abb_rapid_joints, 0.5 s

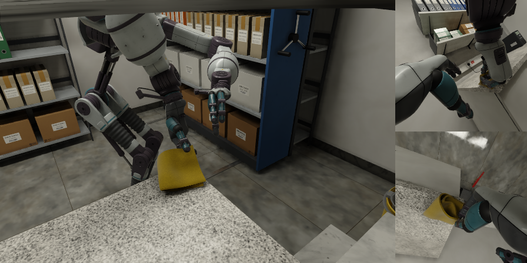R joints 6 133 -25 131 30 -44 -25, 512 -643 918, 53 -81 -25, 0 29 -96, 1, tips 25 44 154, 29 65 156, 6 66 155. L joints 101 -2 -94 85 -14 -6 86, 587 -523 946, 9 -74 -67, -9 66 -74, 112, tips 21 8 153, 30 -124 155, 5 -124 155. Torso joints 407. Camera 670 -1273 1339, -17 86 -48, 98 18 -3
T_ROB_R: MoveAbsJ [5.7,133.1,-25.4,130.8,30.3,-43.7,-25.0], vmax, fine, tool0;
T_ROB_R: g_MoveTo 0.8;
T_ROB_R: Set_thumb [25.0,44.5,154.2];
T_ROB_R: Set_index [29.4,65.4,155.7];
T_ROB_R: Set_middle [5.6,66.0,155.4];
T_ROB_L: MoveAbsJ [101.1,-2.1,-93.8,84.8,-14.0,-5.6,86.4], vmax, fine, tool0;
T_ROB_L: g_MoveTo 112.0;
T_ROB_L: Set_thumb [21.5,8.3,153.0];
T_ROB_L: Set_index [30.3,-123.9,154.8];
T_ROB_L: Set_middle [5.4,-124.2,154.5];
Set_torso [407.4];

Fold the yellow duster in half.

T_ROB_R: MoveAbsJ [6.0,133.4,-25.7,130.7,30.6,-43.3,-25.2], vmax, fine, tool0;
T_ROB_R: g_MoveTo 0.0;
T_ROB_R: Set_thumb [24.9,78.3,140.2];
T_ROB_R: Set_index [28.4,39.9,144.4];
T_ROB_R: Set_middle [6.7,55.2,149.6];
T_ROB_L: MoveAbsJ [101.2,-2.1,-93.9,84.8,-13.9,-5.6,86.4], vmax, fine, tool0;
T_ROB_L: Set_thumb [21.8,8.0,153.0];
T_ROB_L: Set_index [30.2,-123.9,154.9];
T_ROB_L: Set_middle [5.5,-124.4,154.5];
